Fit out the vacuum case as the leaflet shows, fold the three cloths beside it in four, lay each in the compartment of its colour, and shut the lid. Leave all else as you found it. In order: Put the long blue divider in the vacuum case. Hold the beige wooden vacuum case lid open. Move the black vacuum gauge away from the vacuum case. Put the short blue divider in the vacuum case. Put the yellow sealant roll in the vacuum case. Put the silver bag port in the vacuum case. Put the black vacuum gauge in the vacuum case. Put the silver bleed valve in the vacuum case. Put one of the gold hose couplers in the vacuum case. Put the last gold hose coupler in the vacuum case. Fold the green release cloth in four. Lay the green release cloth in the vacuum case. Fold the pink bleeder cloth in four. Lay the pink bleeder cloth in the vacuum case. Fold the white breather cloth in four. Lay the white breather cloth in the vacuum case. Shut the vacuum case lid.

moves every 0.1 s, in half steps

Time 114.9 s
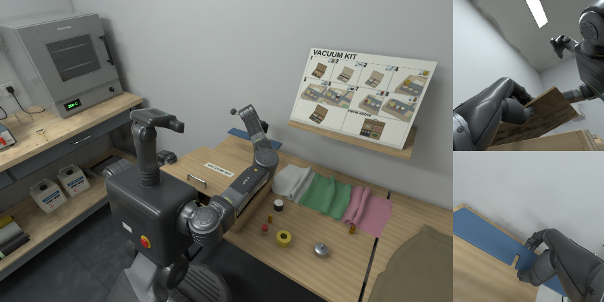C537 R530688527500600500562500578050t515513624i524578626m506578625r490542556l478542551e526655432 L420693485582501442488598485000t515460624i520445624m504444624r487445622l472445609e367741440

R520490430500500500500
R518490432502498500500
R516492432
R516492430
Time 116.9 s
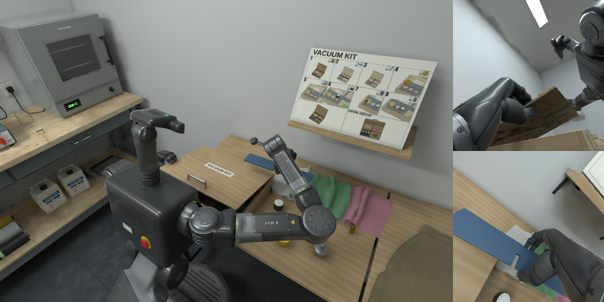C537 R550682458503600504560495580050t515513624i524578626m506578625r490542556l478542551e556658365 L420693485582501442488598485000t515460624i520445624m504444624r487445622l472445609e367741441

R526496436
R528498436502500500500
R528498436
R528498436
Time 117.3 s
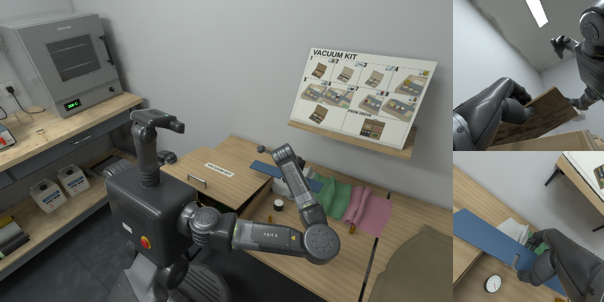C537 R555682445504600505559494580050t515513624i524578626m506578625r490542556l478542551e554659350 L420693485582501442488598485000t515460624i520445624m504444624r487445622l472445609e367741441

R528498436500500498500
R528498434
R528498434502500500500
R528498436502500500500
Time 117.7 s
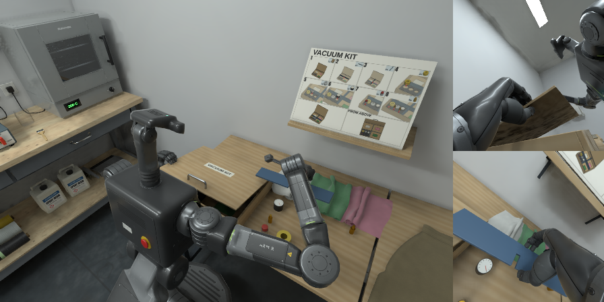C537 R561682431504600506559492580050t515513624i524578626m506578625r490542556l478542551e549660335 L420693485582501442488598485000t515460624i520445624m504444624r487445622l472445609e367741441

R528496436
R528496436502500498500
R528496438
R528498436
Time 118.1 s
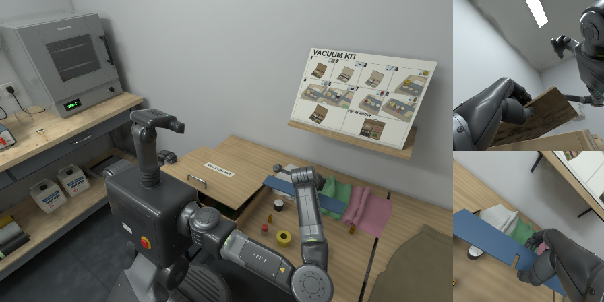C537 R567682418505600507559491580050t515513624i524578626m506578625r490542556l478542551e541659321 L420693485582501442488598485000t515460624i520445624m504444624r487445622l472445609e367741441

R528498436t502533492i498483496m500484495r500501499
R524498442502500500500
R516498464
R506498486
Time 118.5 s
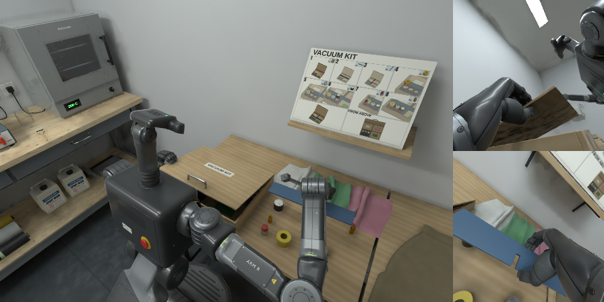C537 R571682408506599508559490580050t515513624i524577625m506577625r490543556l478542551e534659312 L420693485582501442488598485000t515460624i520445624m504444624r487445622l472445609e367741441

hold
hold
R500498500
L502496498
L502492500496500502500
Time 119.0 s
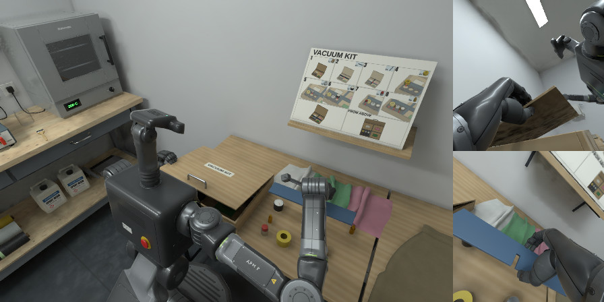C537 R571682408506600508559490580050t515513624i524577625m506577625r490543556l478542551e533659312 L420692485582501442488598484000t515460624i520445624m504444624r487445622l472445609e367741441

L502484500494500504500
L504474502490500506500
L508464506488500510500
L510450510482502514500
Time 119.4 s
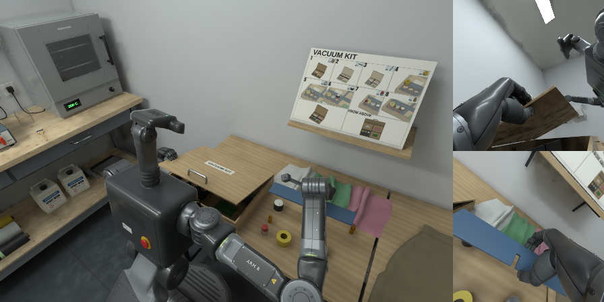C537 R571682408506600508559490580050t515513624i524577625m506577625r490543556l478542551e533659312 L421687486582501442483596478000t515460624i520445624m504444624r487445622l472445609e365741442

L512440514478500516500
L516434520474500518500
L518430524472500518500
L522430528470500520500
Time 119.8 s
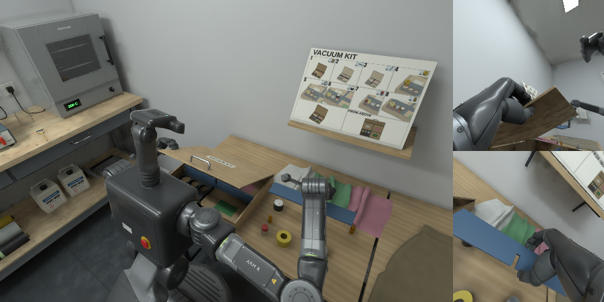C537 R571682408506600508559490580050t515513624i524577625m506577625r490543556l478542551e533659312 L424674491581501442471587461000t515460624i520445624m504444624r487445622l472445609e359738449

L524432530470500520500
L526436534472498520500e454462562
Re502508500 L528438536472498518500e450454566
L530442540470500518500
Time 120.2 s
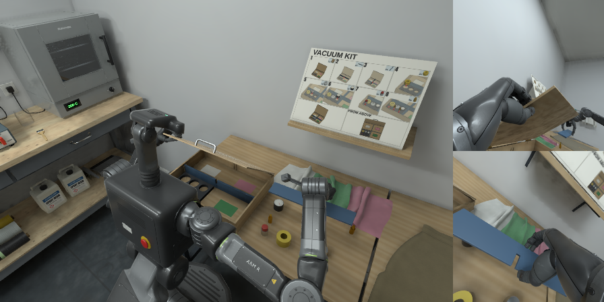C537 R571682408506600508559490580050t515513624i524577625m506577625r490543556l478542551e534659312 L430661499581501442459573445000t515460624i520445624m504444624r487445622l472445609e350730463

L532444542470500520500
L534446546470498520500
L536450548472498520500
L538454550472498520500
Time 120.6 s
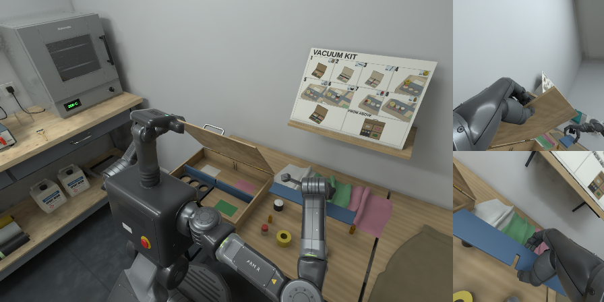C537 R571682408506600508559490580050t515513624i524577625m506577625r490543556l478542551e534660312 L437651509581502441450555433000t514460624i520445624m504444624r487445622l472445609e342717478

L538458552470500520500
L540464554470500520500
L542466554472498520500
L542470556472498522500
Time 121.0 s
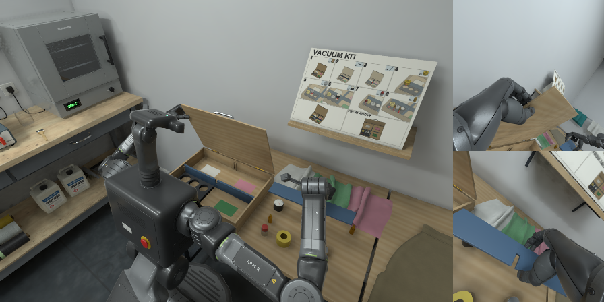C537 R571682408506600508559490580050t515513624i524577625m506577625r490543556l478542551e534660312 L445645520581501441444533424000t514460624i520445624m504444624r487445622l472445609e340699492

L542474558470498520500
L542480560470498520500
L542484558472498520500
L542488556472498520500
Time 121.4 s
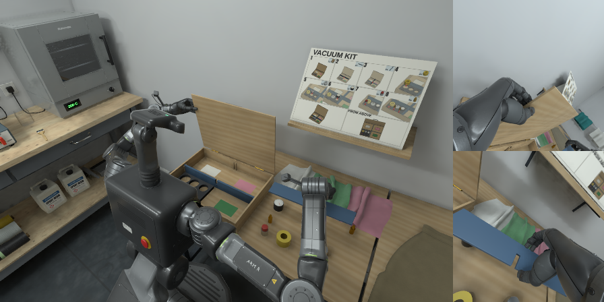C537 R571682408506600508559490580050t515513624i524577625m506577625r490543556l478542551e534660312 L454642533580501440441509420000t514460624i520445624m504444624r487445622l472445609e346688502

L538492552474498518500
L536496546476498518500
L532498542478498516500e538468526
L526498534482498512500
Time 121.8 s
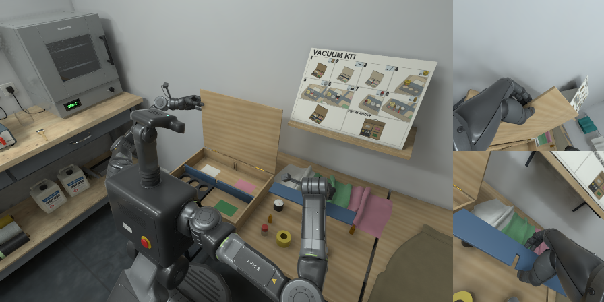C537 R571682409506600508559490580050t515513624i524577625m506577625r490543556l478542551e534660312 L461642543581501441441490420000t514460624i520445624m504444624r487444622l472444609e355682508

L522498526486498510500i500514494r501506497l502502499
L512496512492500506500
hold
hold
hold
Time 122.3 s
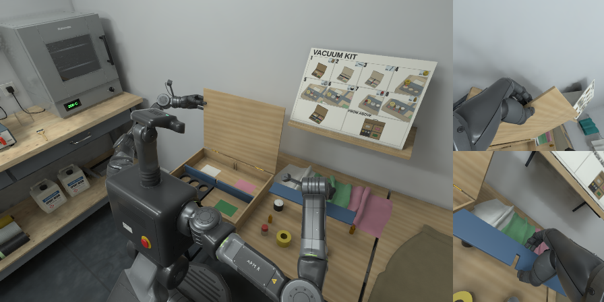C537 R571682408506600508559490580050t515513624i524577625m506577625r490543556l478542551e534660312 L463643546581501441442484420000t515460624i521445624m504444624r487444622l472445609e359680510

L502494498
L504494502496500502500i499513494l500501500
L508494504494500504500
L508496506494500504500
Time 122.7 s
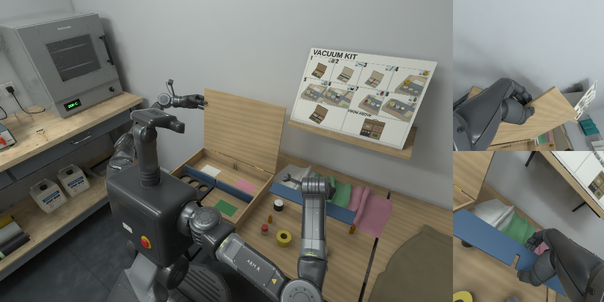C537 R571682409506600508559490580050t515513624i524577625m506577625r490543556l478542551e534660312 L464643547581501441442481421000t515460624i521445624m504444624r487444622l472444609e360679511

L508496504496500502500
L506496504496500502500
L506496504494500504500t505472486l501503499
L506496504
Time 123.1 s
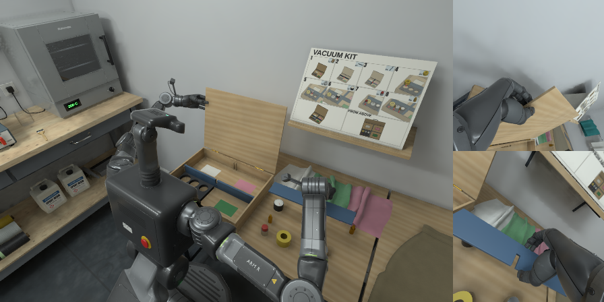C537 R571682408506600508559490580050t515513624i524577625m506577625r490543556l478542551e534660312 L466643549581501441442478421000t515460624i521445624m504444624r487444622l472444609e362678511

L506496504496500504500
L506496504496500502500
L504496502496500502500
L502494498
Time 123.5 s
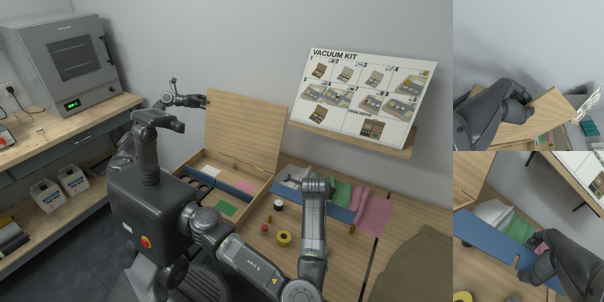C537 R571682409506600508559490580050t515513624i524577625m506577625r490543556l478542551e534660312 L467644551580501441443476422000t515460624i521445624m504444624r487444622l472445609e364678512

hold
hold
L500494494500498500500t504479491i499510496m501504498r501504498l501502500
Lt501494498i500503499m500501499r500501500l500501500
Lt500501500i500499500m500499500r500499500l500499500
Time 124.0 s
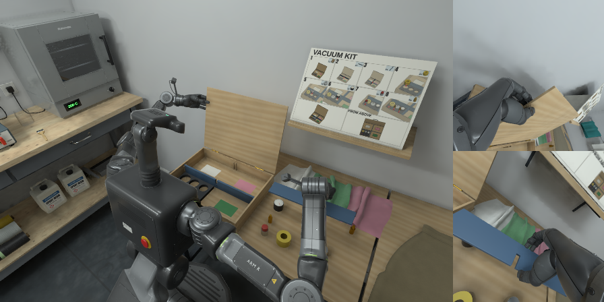C537 R571682408506600508559490580050t515513624i524577625m506577625r490543556l478542551e534660312 L467644550581501441443476421002t515461624i521444625m504444624r487444622l472444609e364678512

Lt500501500i500499500m500499500r500499500l500498500
Rt504533492i498483497 Lt500501500i500498500m500498500r500498500l500498500
Lt500502500i500498500m500497500r500497500l500498500
Lt500508500i500493500m500493500r500492500l500494500
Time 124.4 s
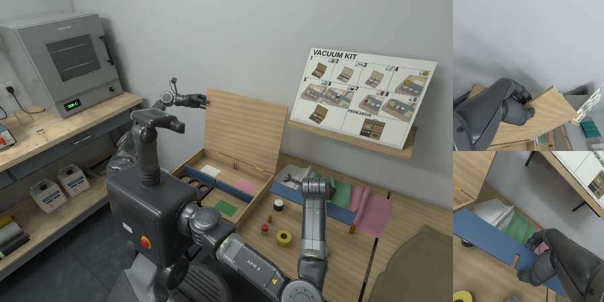C537 R571682408506600508559490580050t516513624i524578625m506577625r490543556l478542551e534660312 L467643550581501441443475421007t514463624i521441625m504441624r487441622l472442609e364678512

Lt501514500i500485500m500488501r500488500l500490500
Lt501515500i500480500m500486501r500487500l500486500
Li500486500m500491501l501490500
Rt501533493 Li500497500r501495500l500492500
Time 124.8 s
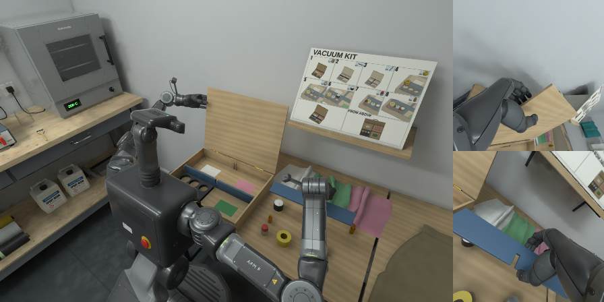C537 R571682408505600508559490580050t516513624i524578625m506577625r490543556l478542551e534660312 L467643550581501441443475421039t515478624i521422625m504427625r487427622l473428610e364678512

Li500504500
Ll500497500
hold
hold
hold
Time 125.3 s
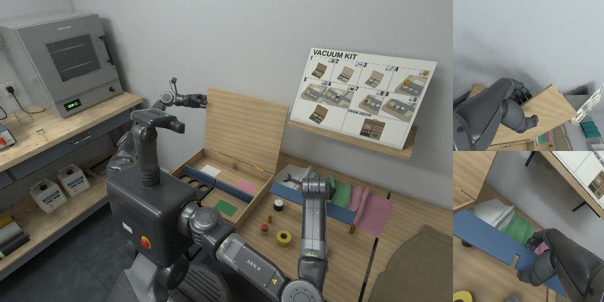C537 R571682408505600508559490580050t515512625i524577625m506577625r490543556l478542551e534660312 L467644550581501441443475421038t515479624i521427625m504427625r488426622l473424610e364678512

L492498502
L476498514
L458498528
R496496500500500498500 L448498534
